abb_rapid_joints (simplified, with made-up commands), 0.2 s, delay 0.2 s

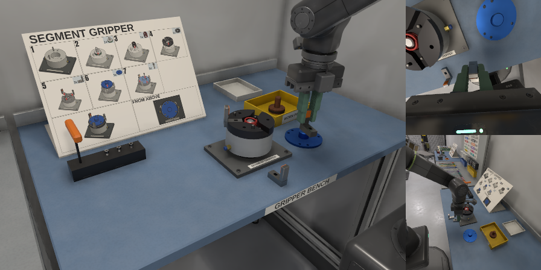R joints -14 15 112 0 53 30, 388 15 117, 0 0 -100, -27 -96 0, 17. Torso joints 438. Base. Camera -38 579 459, 72 -48 -51, -55 -84 1
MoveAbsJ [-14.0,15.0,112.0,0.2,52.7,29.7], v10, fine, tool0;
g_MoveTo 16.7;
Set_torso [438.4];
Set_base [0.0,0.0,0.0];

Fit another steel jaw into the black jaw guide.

MoveAbsJ [-15.3,19.9,96.9,0.1,63.0,62.0], v400, fine, tool0;
g_MoveTo 0.0;
Set_base [-0.1,0.0,0.0];
